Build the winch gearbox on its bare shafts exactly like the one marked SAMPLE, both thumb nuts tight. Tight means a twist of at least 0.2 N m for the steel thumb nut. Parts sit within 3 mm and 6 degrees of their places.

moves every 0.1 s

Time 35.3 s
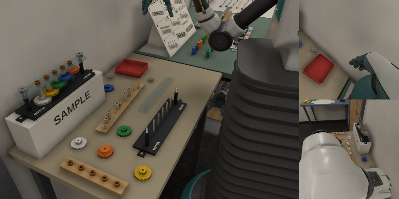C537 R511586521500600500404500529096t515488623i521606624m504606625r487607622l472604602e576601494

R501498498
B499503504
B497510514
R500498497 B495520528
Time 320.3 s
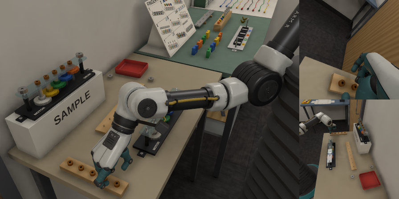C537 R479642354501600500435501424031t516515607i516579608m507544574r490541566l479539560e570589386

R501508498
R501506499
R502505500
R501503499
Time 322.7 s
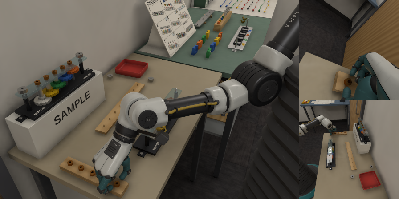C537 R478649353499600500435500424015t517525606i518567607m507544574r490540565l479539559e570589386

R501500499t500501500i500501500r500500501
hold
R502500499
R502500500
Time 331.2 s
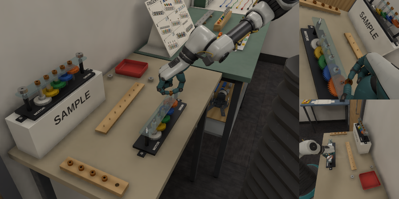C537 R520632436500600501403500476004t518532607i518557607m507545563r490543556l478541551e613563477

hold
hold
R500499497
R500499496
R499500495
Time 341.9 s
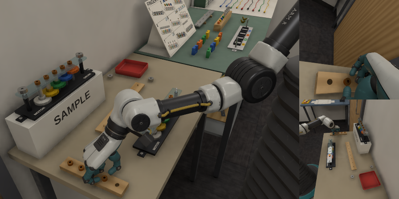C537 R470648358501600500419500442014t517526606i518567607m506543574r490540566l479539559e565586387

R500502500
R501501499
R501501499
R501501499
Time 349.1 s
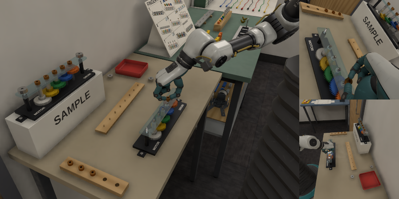C537 R517632427500600501403500477003t518533606i518559608m507545562r490542556l478542551e615580463

R498499498
hold
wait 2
R500500499
R500501500
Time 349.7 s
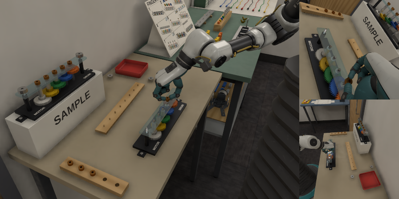C537 R517632426500600501403500477003t518533606i518559608m507545562r490542556l478542551e614580462

R500501501
R499501501
hold
hold
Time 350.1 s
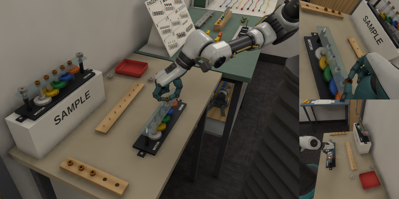C537 R517633427500600501403500477003t518533606i518559608m507545562r490542556l478542551e614580462

R500499498t499503498
hold
hold
hold
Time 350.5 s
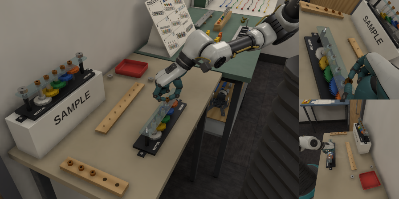C537 R517633427500600501403500477003t517534606i518559608m507545562r490542556l478542551e614580462

hold
R499500499
R499501499
R500502498
R500502498
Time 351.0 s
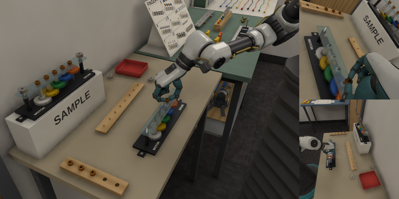C537 R516634427500600501403500477003t517534606i518559608m507545562r490542556l478542551e615581462

R500502499
R500502499
R500502499
R500502499
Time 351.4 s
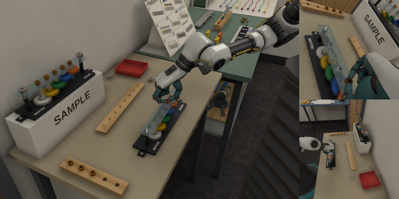C537 R517635427500600501403500477003t517534606i518559608m507545562r490542556l478542551e615582460

R500501499
R500501499
R500502499
R500502499
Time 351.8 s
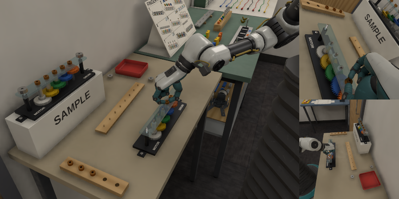C537 R517636427500600501403500477003t517534606i518559608m507545562r490542556l478542551e615582460

R500501499
R500499499
hold
hold
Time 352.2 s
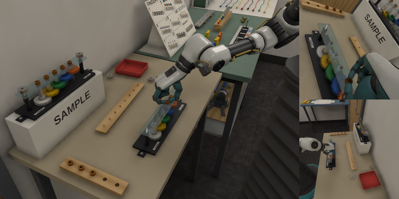C537 R517636427500600501403500477003t517534606i518559608m507545562r490542556l478542551e615582460

hold
hold
Rt500502500i501494497
Rt500501500i501497499
Rt500501500i500499500
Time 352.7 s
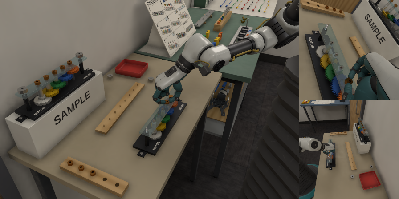C537 R517636427500600501403500477004t517533606i518559608m507545562r490542556l478542551e615582460

Rt500498500i500502500
Rt500496501i499504500
Rt500493500i499508500m500499502r500499502l500499501
Ri499508500m500498507r500499504
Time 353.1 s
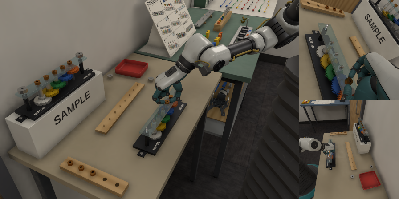C537 R517636427500600501403500477009t517529607i518563608m507545562r490542556l478541551e615582460

Ri499507500m500499508l500498505
Rt500499500i499505500m500499507r500499506l500500504
Rt500501500m500500505l500499503
Rt500501500i499501500m500500504r500499505l500500502
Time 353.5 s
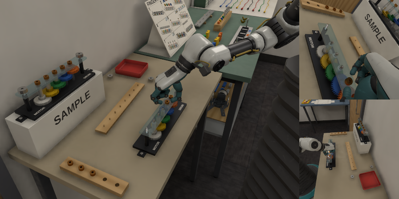C537 R517636427500600501403500477015t517526607i517570608m507543571r490541563l478540556e615582460

Ri500499500r500500502
Rr500500502l501500502
Ri500497500
R499498499
R499490498i500498500l500500501
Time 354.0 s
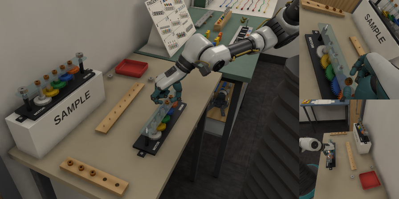C537 R517636427500600501403500477014t517527606i517568608m507543574r490540566l479540558e615582460

R498481497
R493480490
R486484481l500499501
R479491474500499500500
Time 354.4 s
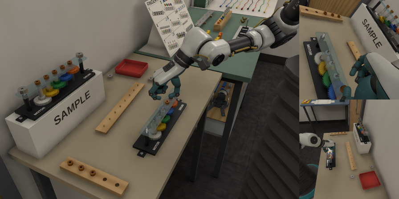C537 R514629424500600501403500477013t517527606i517567608m507543574r490540566l478539559e612584458

R475496470501497500500
R472499467501496500500
R470498466500495500500
R470498465500494500500
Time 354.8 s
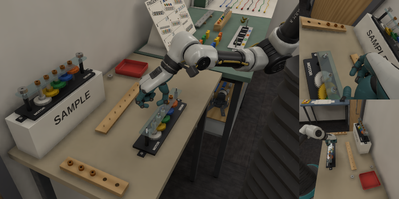C537 R502628411500600501404500472013t517527606i517567608m507543574r490540566l478539560e601596436

R470499464500494500500
R471500463500494500500
R470499461500494500500
R469499461500494500500
